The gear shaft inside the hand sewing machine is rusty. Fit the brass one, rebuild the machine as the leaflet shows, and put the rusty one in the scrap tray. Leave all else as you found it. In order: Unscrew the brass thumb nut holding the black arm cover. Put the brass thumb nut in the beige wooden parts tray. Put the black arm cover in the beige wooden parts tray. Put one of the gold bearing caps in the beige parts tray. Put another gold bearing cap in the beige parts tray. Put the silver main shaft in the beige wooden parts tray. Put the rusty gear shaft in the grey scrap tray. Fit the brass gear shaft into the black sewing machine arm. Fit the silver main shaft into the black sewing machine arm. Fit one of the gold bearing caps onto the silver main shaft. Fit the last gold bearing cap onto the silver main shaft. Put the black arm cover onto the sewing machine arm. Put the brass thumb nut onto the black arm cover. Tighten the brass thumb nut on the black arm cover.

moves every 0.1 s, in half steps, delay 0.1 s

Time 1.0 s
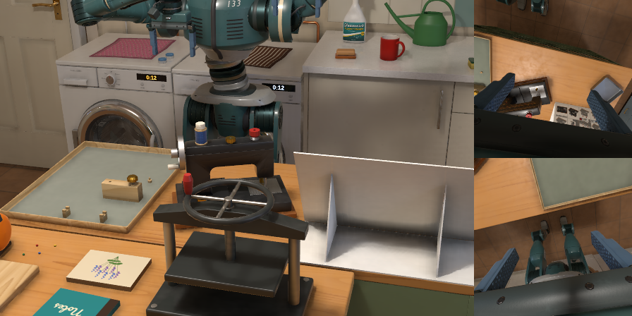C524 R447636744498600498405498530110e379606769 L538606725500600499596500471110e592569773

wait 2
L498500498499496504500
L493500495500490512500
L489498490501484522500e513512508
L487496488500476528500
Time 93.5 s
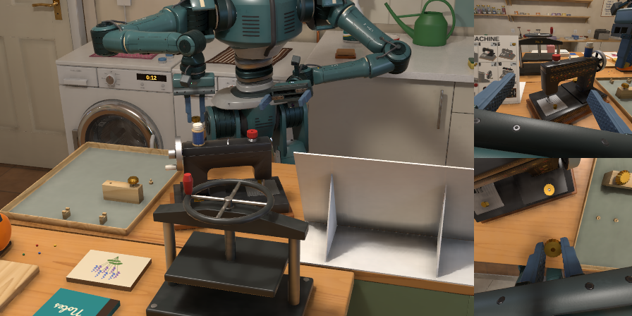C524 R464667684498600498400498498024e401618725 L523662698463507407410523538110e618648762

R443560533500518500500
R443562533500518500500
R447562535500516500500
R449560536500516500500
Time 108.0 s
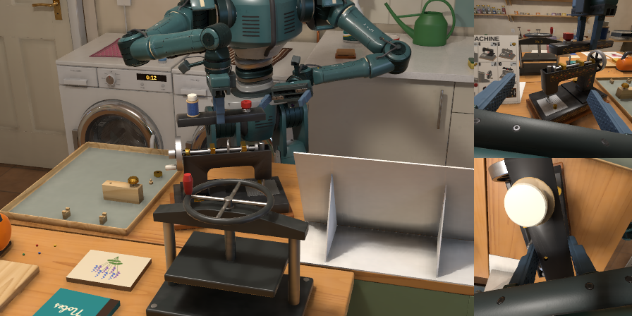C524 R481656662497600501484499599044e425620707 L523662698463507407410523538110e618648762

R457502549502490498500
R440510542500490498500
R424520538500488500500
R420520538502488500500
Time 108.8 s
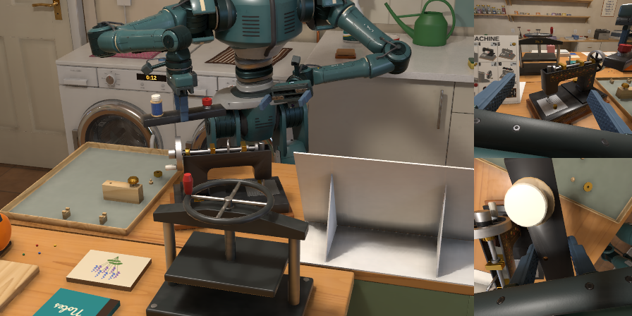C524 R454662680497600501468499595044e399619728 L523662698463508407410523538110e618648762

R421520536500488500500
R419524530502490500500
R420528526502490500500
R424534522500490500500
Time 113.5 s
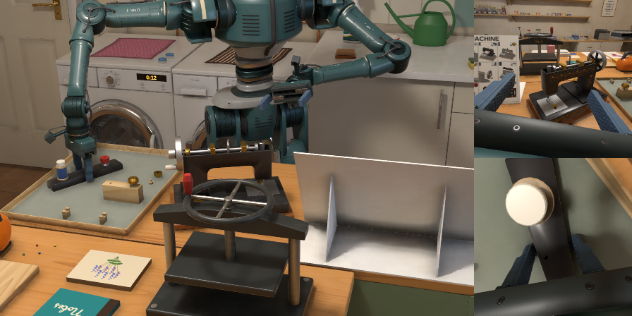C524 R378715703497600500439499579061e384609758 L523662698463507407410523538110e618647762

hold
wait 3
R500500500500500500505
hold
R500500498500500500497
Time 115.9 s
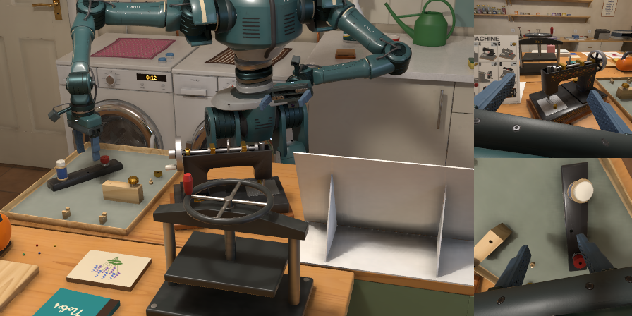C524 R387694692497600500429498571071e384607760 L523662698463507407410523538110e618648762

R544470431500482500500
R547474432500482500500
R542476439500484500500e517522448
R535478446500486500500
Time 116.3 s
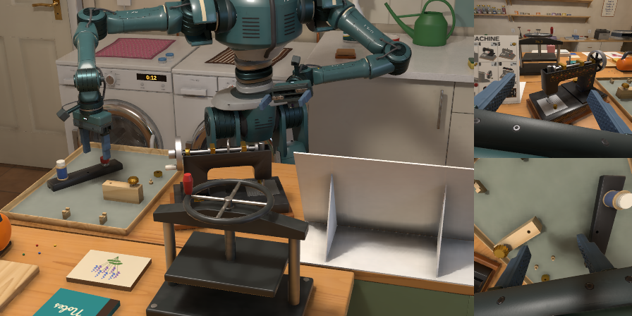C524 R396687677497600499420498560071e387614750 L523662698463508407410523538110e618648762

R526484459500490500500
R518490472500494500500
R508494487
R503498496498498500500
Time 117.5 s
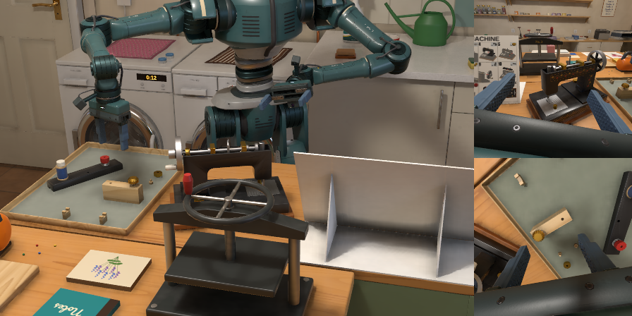C524 R411674667497600499422498562074e391617741 L523662698463507407410523538110e618648762

R563440496502522500500
R563442496502522500500
R567448495500522500500
R570458493500524500500
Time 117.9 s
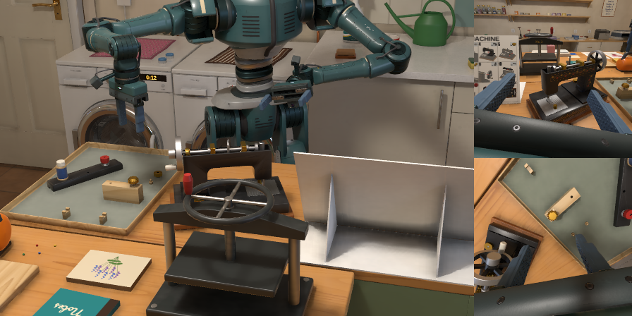C524 R425661667496600500433498574067e394618735 L523662698463507407410523538110e618648762

R574470490500526498500
R579478486500528498500
R582484487500528500500
R587486485500530500500
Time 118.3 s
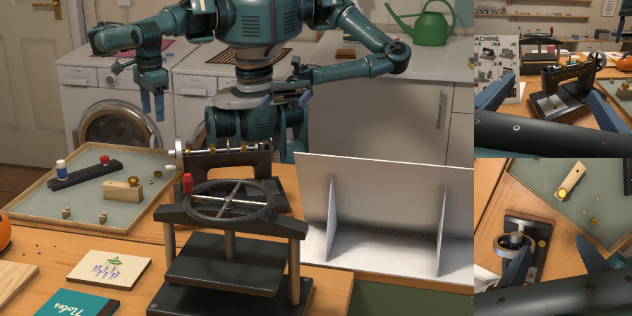C524 R441654664497600500449498586067e401619726 L523662698463507407410523538110e618648762

R587488485500528500500
R587490485500526500500
R584498479500524500500
R582506473500520500500
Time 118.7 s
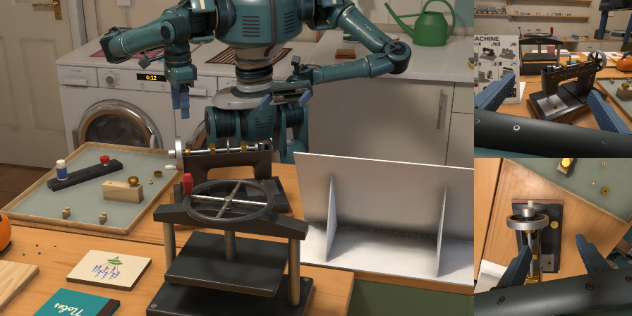C524 R459651661497600501468498595067e412621715 L523662698463507407410523538110e618648762

R581508470500518500500
R578506474500516500500
R572502477498516500500
R563504480498514500500
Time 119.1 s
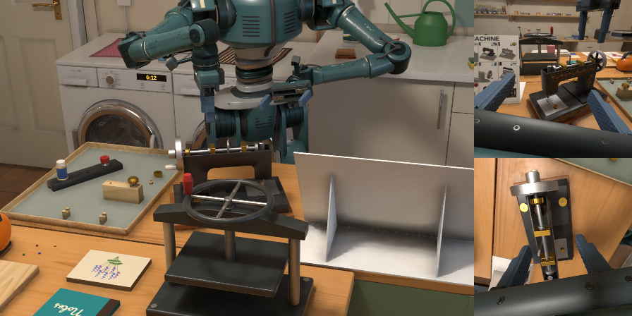C524 R477652655497600502481497598067e426622706 L523662698463508407410523538110e618648762

R549504482498510498500
R534502488500506498500
R517500494
hold
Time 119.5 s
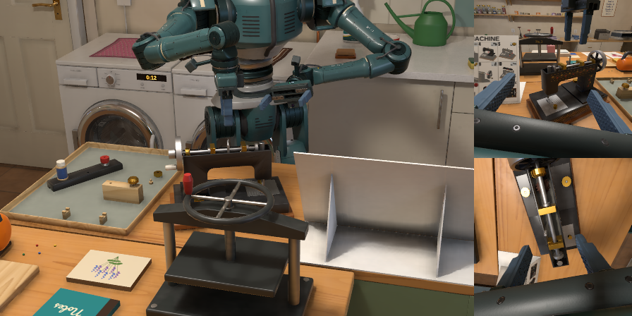C524 R487653652497600502490498599067e436622702 L523662698463508407410523538110e618648762

hold
hold
R506510501500500500497
R512520502500500500491e500500500
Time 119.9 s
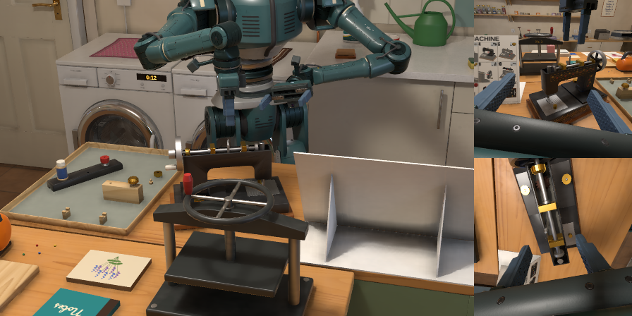C524 R488653652498600502490498599066e437621702 L523662698463507407410523538110e618648762

R520528503e502496498
R524532501500500500494e506494497
R528536502
R526538503500500500497
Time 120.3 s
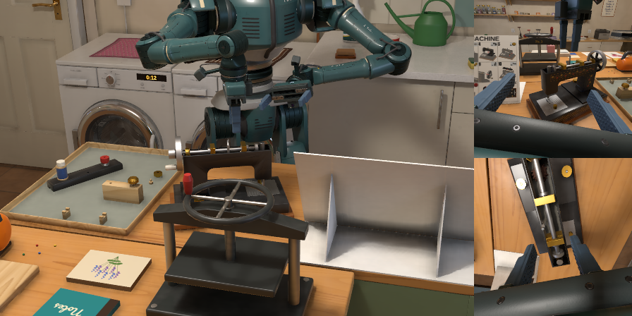C524 R493659652497600502490498599052e438621701 L523662698463507407410523538110e618648761

R522536505
R516532504
R510530501
R504530501
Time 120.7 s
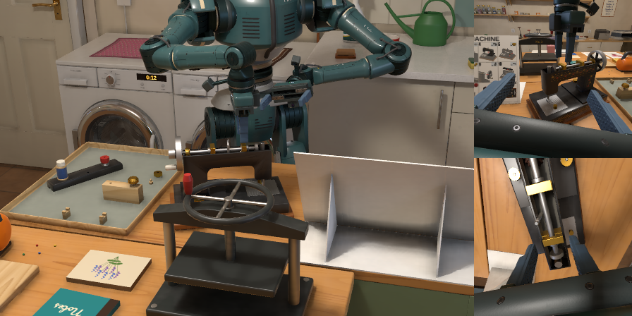C524 R497667653497600502490498599049e440624701 L523662698463507407410523538110e618648761

R500524500
R498520502498500500503
R500516502
R500512500500500500495
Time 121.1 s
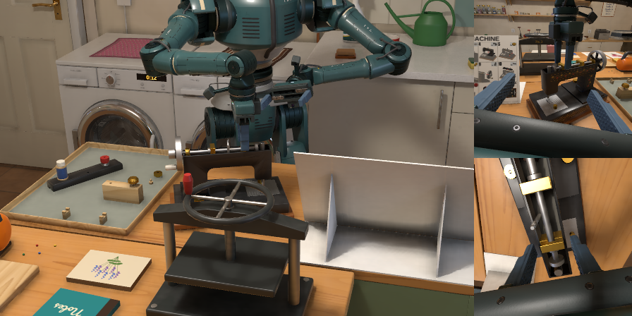C524 R497672653497600501490498599052e440626701 L523662698463507407410523538110e618648761

hold
hold
R500500500
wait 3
R500500500500500500460
R500500500500500500460
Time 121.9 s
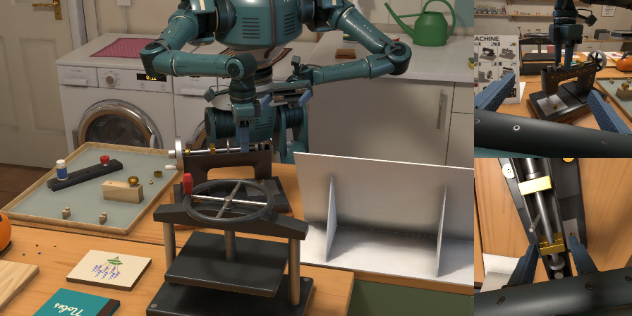C524 R497673653497600502490498599047e440627701 L523662698463507407410523538110e618648761

R500500500500500500460
R500500500500500500464
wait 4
R500498502
R500496500
R500492500
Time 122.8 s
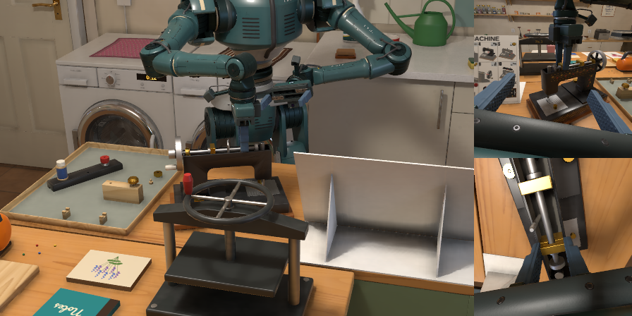C524 R497673653497600501490498599033e440627701 L523662698463508407410523538110e618648761

R500488500
R500490500
hold
hold
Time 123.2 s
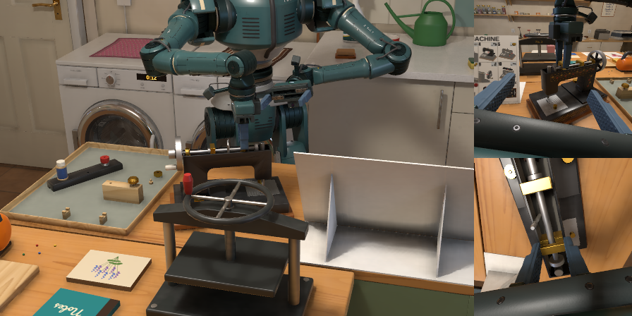C524 R497671653497600502490498599033e440626701 L523662698463507407410523538110e618648761

R500492500
R500484502
R500478502
R500480502
R500488500
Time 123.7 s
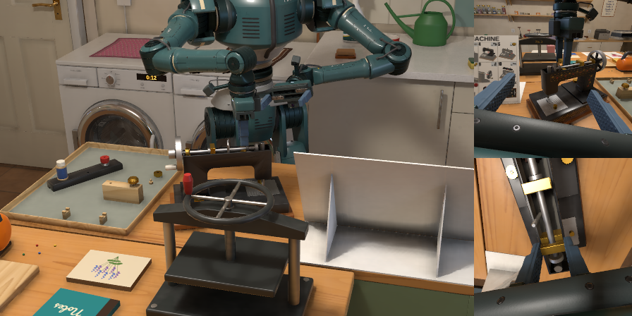C524 R497669653497600501490498599033e440625701 L523662698463507407410523538110e618648761

R502496500
hold
hold
R500490500
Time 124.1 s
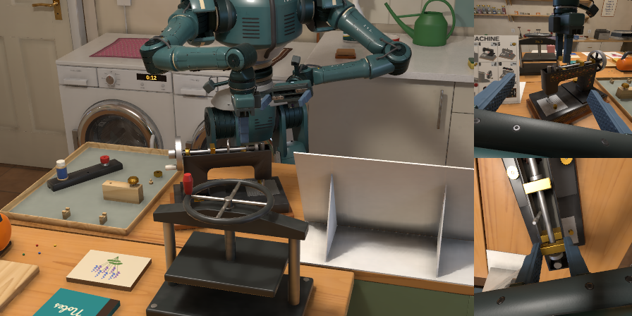C524 R497667653497600502490498599033e440624701 L523662698463508407410523538110e618648761

R499480504
R491474519500498500500
R479474538500496500500
R470478557500494500500
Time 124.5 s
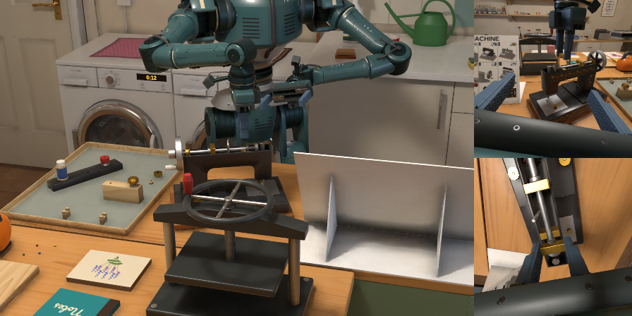C524 R497664655497600501489498599033e439623701 L523662698463507407410523538110e618648761

R464486570502494500500
R454500571502494500500
R443510561502492500500
R433522552502492500500
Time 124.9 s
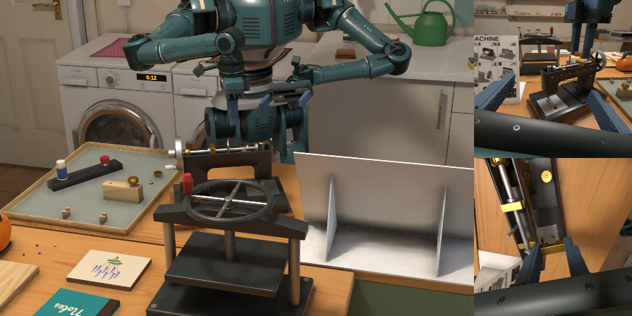C524 R489661668497600501485499599033e426623706 L523662698463507407410523538110e618648761

R427530545502492500500
R428534543502492500500
R430532541500492500500
R430532541500492500500
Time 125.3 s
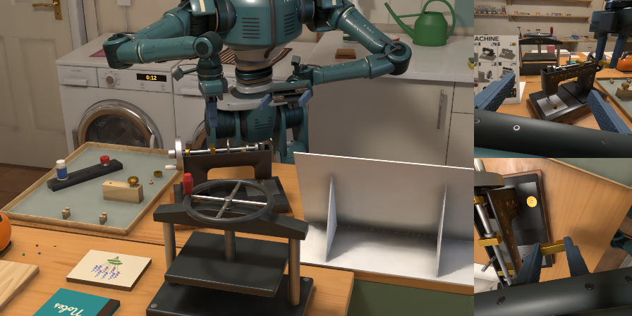C524 R474666678497600501479498598033e410625717 L523662698463507407410523538110e618648761

R428532541500492500500
R428534543502492500500
R425536545502492500500
R427538545500494500500
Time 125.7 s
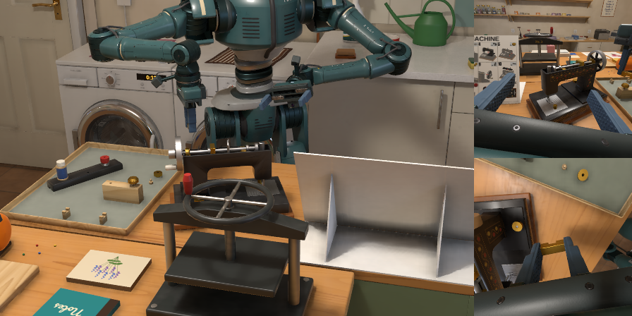C524 R459674687497600501473498596033e397622731 L523662698463507407410523538110e618648761

R429540545500496500500
R434544540
R437550534
R439554530
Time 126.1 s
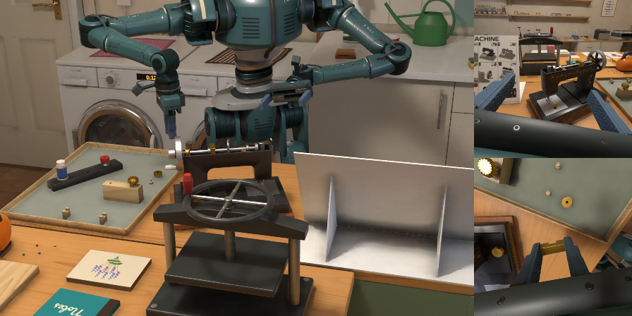C524 R444682697497600501470498595033e388616746 L523662698463507407410523538110e618648761

R441556531
R441554532
R443550537
R444550539
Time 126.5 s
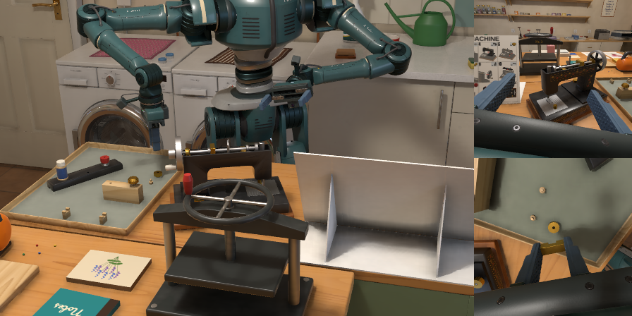C524 R431694704497600501470498595033e385610756 L523662698463507407410523538110e618648761

R445552537
R456552526
R472550514
R487542504
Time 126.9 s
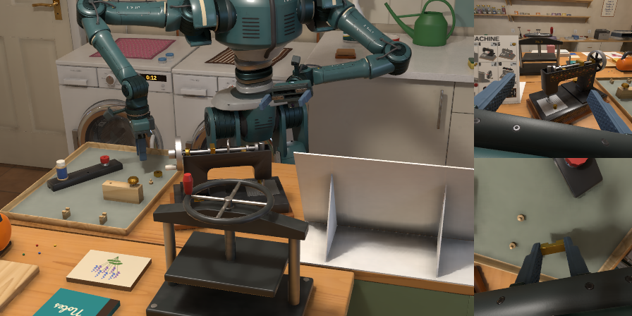C524 R420706711497600501470498595033e384606760 L523662698463507407410523538110e618648761

R494532501
R498522500
R500514500
R502506500
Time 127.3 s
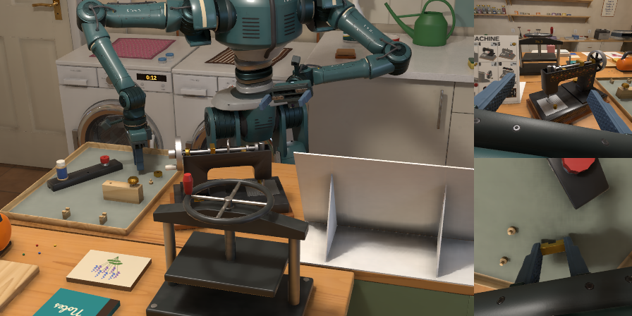C524 R418713712497600501470498595033e385609757 L523662698463508407410523538110e618648761

R500502500
hold
R500500500
hold
R500502500
R500506500
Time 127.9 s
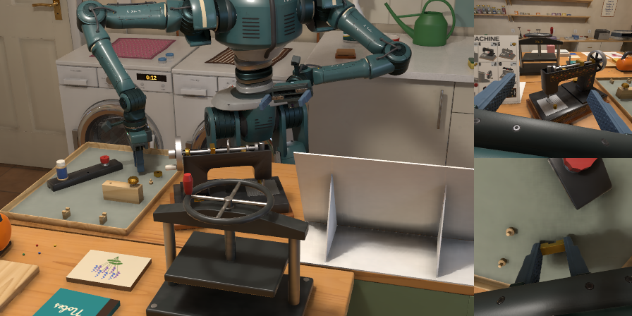C524 R418714712497600501470498595033e385609757 L523662698463507407410523538110e618648761

R500508500
R500508500
R500508500
R500508500
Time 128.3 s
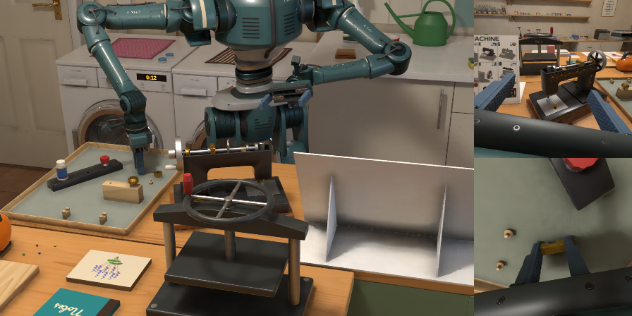C524 R418716712497600501470498595033e385610756 L523662698463507407410523538110e618648761

hold
hold
R500500500500500500514
R500500500500500500504
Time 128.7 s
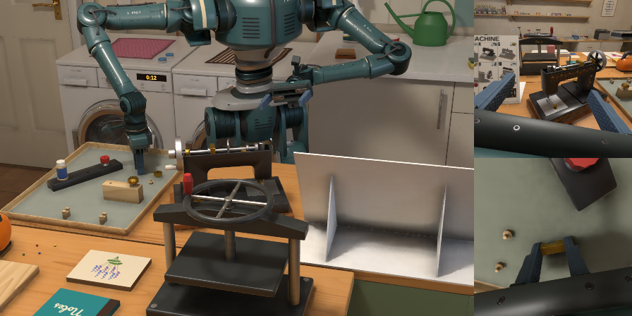C524 R418716712497600501470498595034e385611755 L523662698463507407410523538110e618648761

R500500500500500500506
hold
hold
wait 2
R500500498500500500505
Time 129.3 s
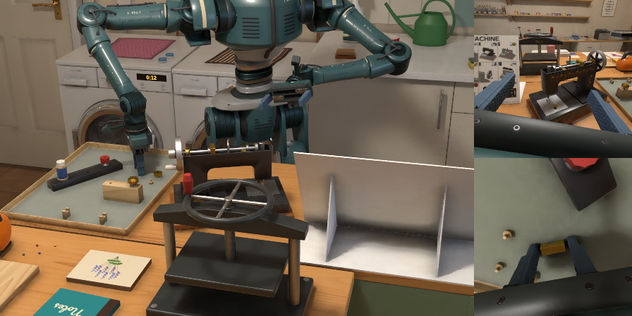C524 R418717712497600501470498595044e385611755 L523662698463507407410523538110e618648761

hold
R500500500500498500497
hold
R500500500500500500500
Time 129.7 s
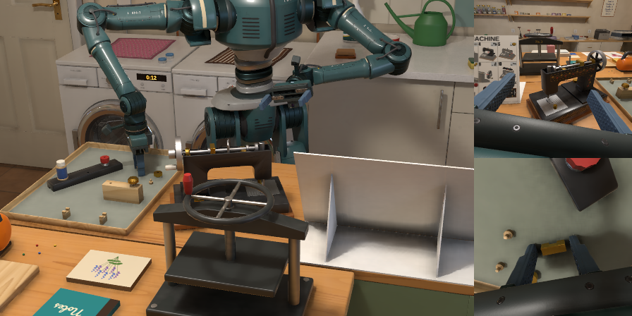C524 R418717711497600501469498595049e385611755 L523662698463507407410523538110e618648761

R500500500
hold
hold
R500490500
R498476498
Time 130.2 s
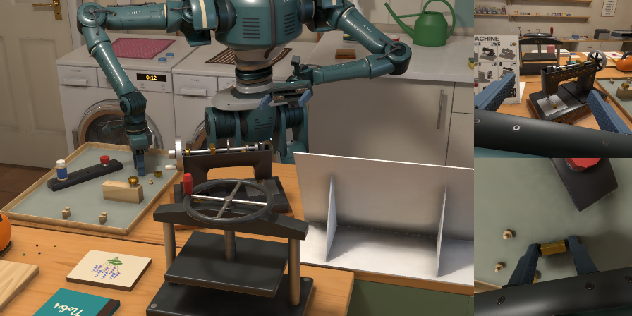C524 R418716712497600501469498595046e385611755 L523662698463507407410523538110e618648761

R498460498e495488526
R500448498
R515440490500502500500
R529436482
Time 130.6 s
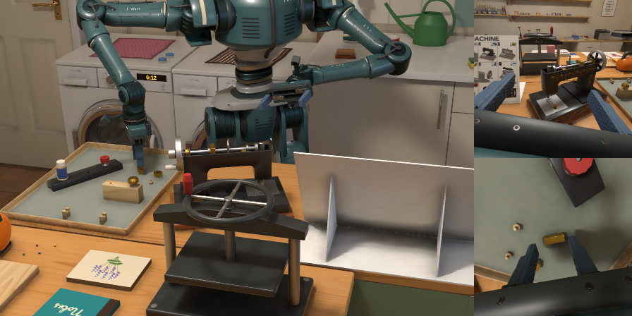C524 R418707711497600501469498595046e384608760 L523662698463507407410523538110e618648761

R542434471500504500500
R549436466500504500500
R551436462500504500500
R550436460500504500500
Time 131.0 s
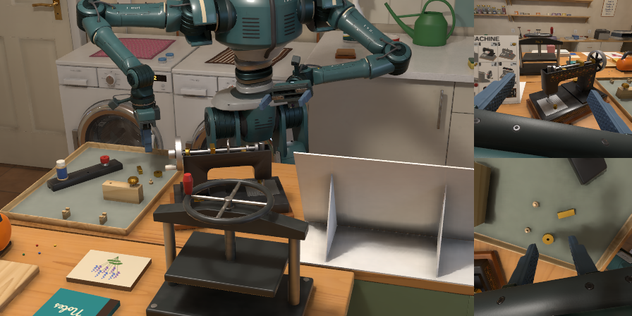C524 R427693705497600501472498596046e384608760 L523662698463507407410523538110e618648761

R550438460500504500500
R550440458500504500500
R548440458500504500500
R546440460500504500504
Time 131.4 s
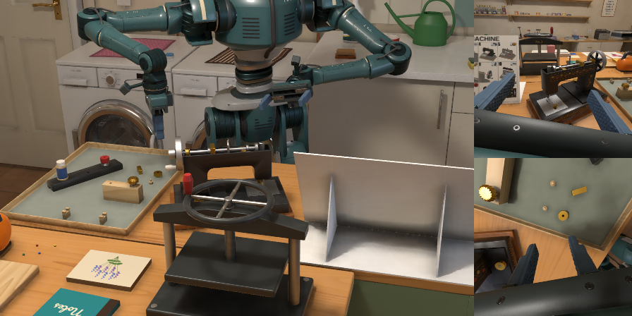C524 R438679696497600501475498597046e386613752 L523662698463507407410523538110e618648761

R550440460500504500500
R554446459500506500500
R559462453500506500497
R561478448500508500500
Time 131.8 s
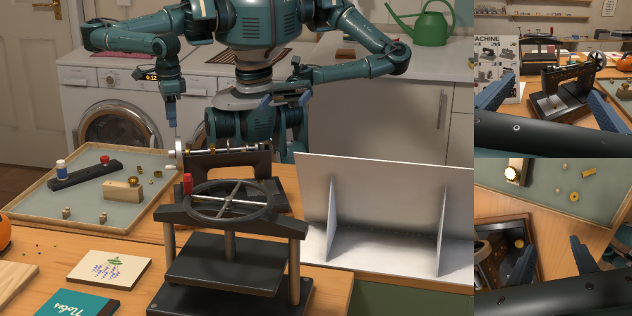C524 R447668688497600501478498598050e392619739 L523662698463507407410523538110e618648761

R562484446500508500500
R562482444500508500500e558508431
R563480440500508500500
R565480436500508500500
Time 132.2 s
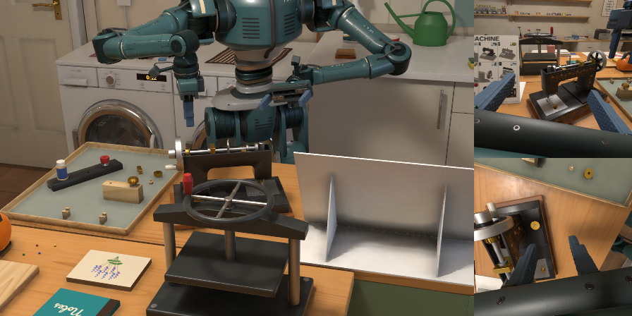C524 R462663675497600502485498599047e403623723 L523662698463508407410523538110e618648761

R565482436498506500500
R559486437498506500500
R540502443
R519516446
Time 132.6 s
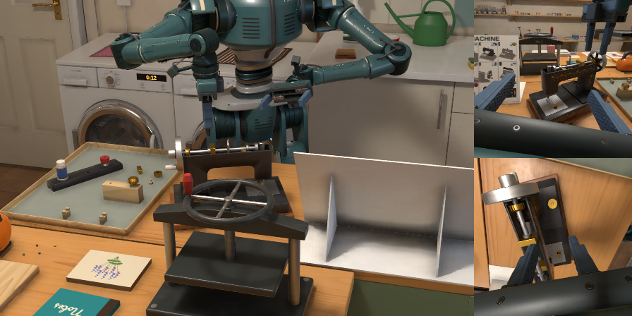C524 R475660661497600502489498599047e418623710 L523662698463507407410523538110e618648761

R506518452
R505516460
R504512472
R501508480
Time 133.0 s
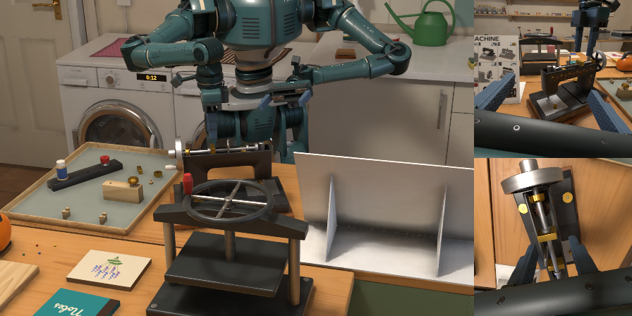C524 R477663652497600502489498599047e426624706 L523662698463508407410523538110e618648761

R499504490
R501502496
hold
hold
R500506500
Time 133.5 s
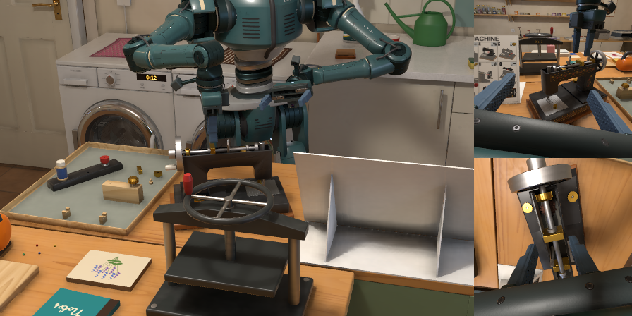C524 R477664650497600502489498599047e428624705 L523662698463507407410523538110e618648761

R500514500
R500524498
R498528498
R498526500
